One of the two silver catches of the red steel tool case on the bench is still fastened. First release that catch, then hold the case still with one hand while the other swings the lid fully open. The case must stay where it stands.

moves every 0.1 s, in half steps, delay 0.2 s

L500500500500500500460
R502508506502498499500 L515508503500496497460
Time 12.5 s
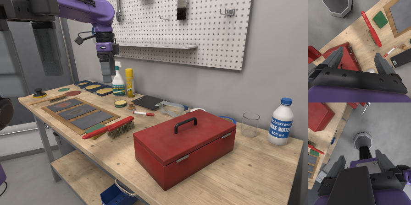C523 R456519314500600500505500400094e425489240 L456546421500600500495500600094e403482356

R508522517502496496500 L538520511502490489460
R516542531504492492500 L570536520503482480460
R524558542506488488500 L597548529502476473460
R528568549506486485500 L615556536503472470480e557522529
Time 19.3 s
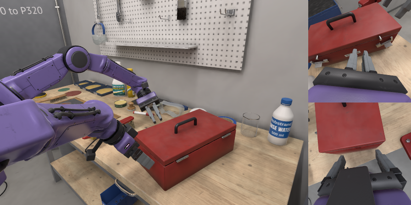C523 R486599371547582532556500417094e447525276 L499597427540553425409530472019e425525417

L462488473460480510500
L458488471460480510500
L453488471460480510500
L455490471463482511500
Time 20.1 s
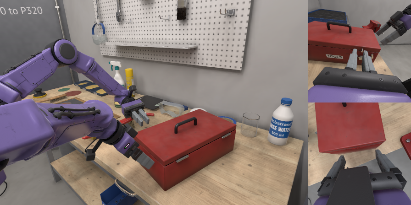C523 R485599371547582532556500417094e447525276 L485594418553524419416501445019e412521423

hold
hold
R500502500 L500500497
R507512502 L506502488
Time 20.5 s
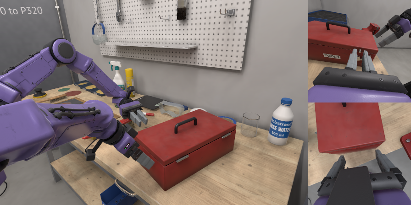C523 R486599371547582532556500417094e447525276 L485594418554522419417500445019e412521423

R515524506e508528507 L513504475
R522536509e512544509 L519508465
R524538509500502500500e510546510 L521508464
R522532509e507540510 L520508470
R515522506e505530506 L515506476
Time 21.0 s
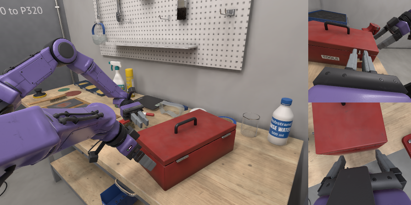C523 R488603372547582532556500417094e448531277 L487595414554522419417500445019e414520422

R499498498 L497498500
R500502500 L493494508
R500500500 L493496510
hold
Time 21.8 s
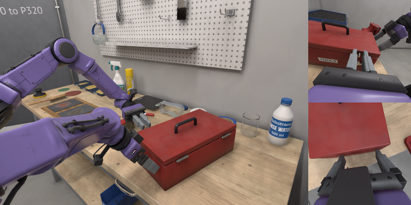C523 R489605373548582532555500417094e448532278 L488595412554522419417500445019e414520422

R504500502 L507504490
L507504490
hold
hold
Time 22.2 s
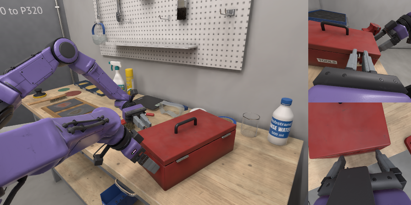C523 R489605373548582532555500417094e448533278 L489595410554522419417500445019e415520422

hold
L502500499500500500481
hold
hold
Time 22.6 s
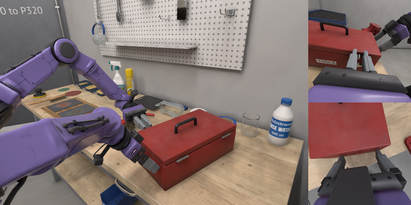C523 R489605373547582532555500417094e448533278 L489595410554522419417500445018e415520421

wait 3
L502492499501500502500
L500482497504500502500
L504464495508500504500
L504448492510500507500
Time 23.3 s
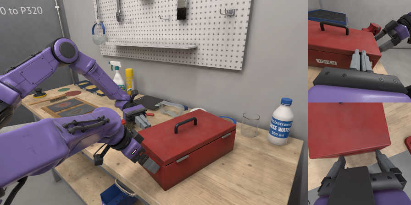C523 R489605373547582532556500417094e448533278 L489595410554524419417500444008e415519421

L509428486513500510500e495432454
L513414478516500511500e492422440
L520406470518502511500e492420430
L524404462518502511500e489424426
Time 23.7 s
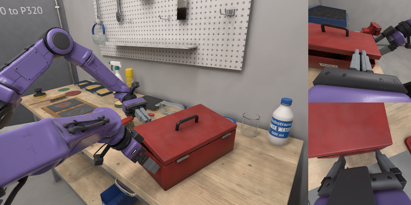C523 R489605373547582532556500417094e448533278 L490584408553533422417500444008e414508414

L530406454520502513500
L533412447520500513500
L538418441520500513500
L542422436520500513500
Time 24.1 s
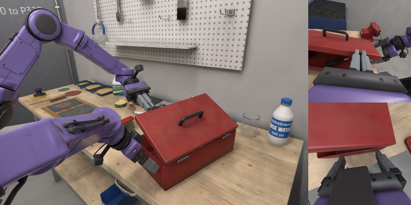C523 R489605373547582532556500417094e448533278 L495569402549547426417500445008e413496400

L545430430520500513500e507466417
L549436425520500513500e511474416
L551444421520500513500e517482417
R503500500 L553452417520500513500
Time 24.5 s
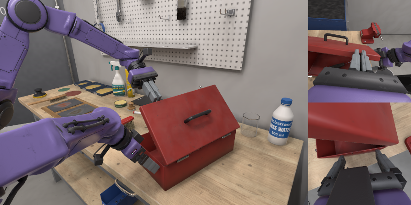C523 R489605373548582532556500417094e448533278 L502556391545559433417500445008e413489386

L555462413520500513500
L556468412520500513500
L558478411521500514500
R504500499 L558486408521500514500
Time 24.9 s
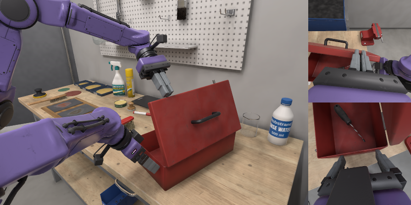C523 R489605373548582532556500417094e448533278 L511549378540570441417500445008e417488374

L560494407520500513500e543526435
L558502411517500512500e545532440
L547506426516500511500
L536508442512500509500
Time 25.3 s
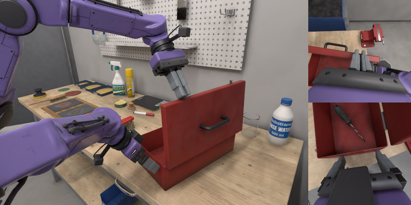C523 R489605373547582532556500417094e448533278 L520547363533580451417500445008e424492363

L527510457509500506500
L522508463505500504500
L519508468505500504500
L517508472
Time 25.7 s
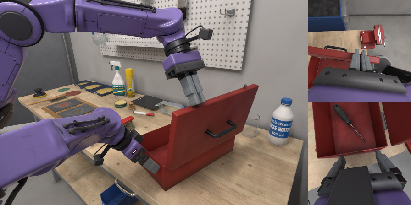C523 R490605373547582532556500417094e448533278 L526549355529585457417500444008e429496358

L510504480
L504502489500502500500
hold
hold
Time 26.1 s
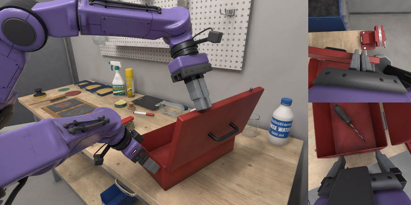C523 R490605373547582532555500417094e448533278 L528550352528587459417500444008e431498356

hold
L502500496500500500515
L502500496500500500511
hold
hold
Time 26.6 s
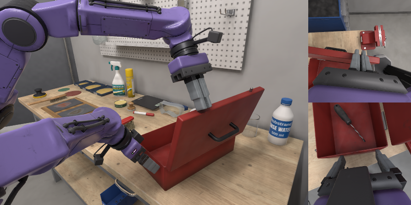C523 R490605373547582531555500417094e448533278 L528550352528587459417500445023e431498356

R501498502 L500498503
R496490498 L498490507
R490478493 L494476512
R479462486 L489462518
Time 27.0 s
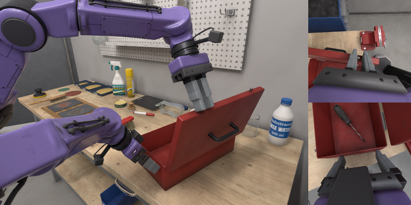C523 R490605373548582532555500417094e448532278 L528550351528587459417500445019e431498356

R470450480 L483448523
R462438476 L476434531
R458432474 L474426535500500500540
R461434475 L477428535500500500540
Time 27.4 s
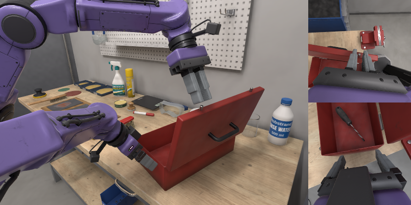C523 R486599371548582532555500417094e448526274 L526543355528587458417500445019e428495359

R467442477 L482442529500500500540e491490517
R479464486 L489462518500500500535
hold
hold
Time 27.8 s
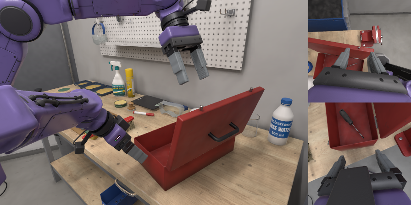C523 R480588367548582532555500417094e447518269 L522531360528586458417500444085e426493363

hold
R500500500
hold
hold
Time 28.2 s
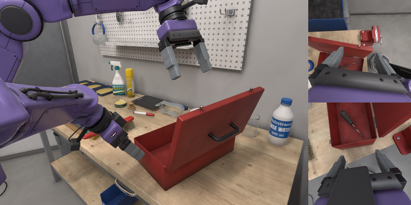C523 R479587366548582532555500417094e447517269 L522530361528587459417500444094e426493363

hold
hold
hold
hold
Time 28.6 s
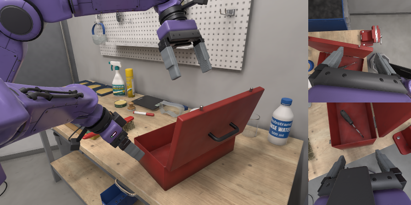C523 R479587366548582532555500417094e447517269 L522530361528587458417500445094e426493363

hold
hold
hold
hold
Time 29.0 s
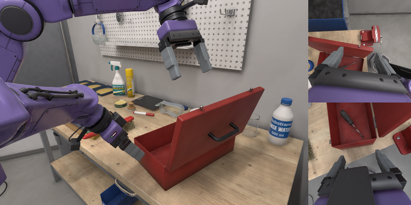C523 R479587366548582532555500417094e447517269 L522530361528587458417500445094e426493363

done
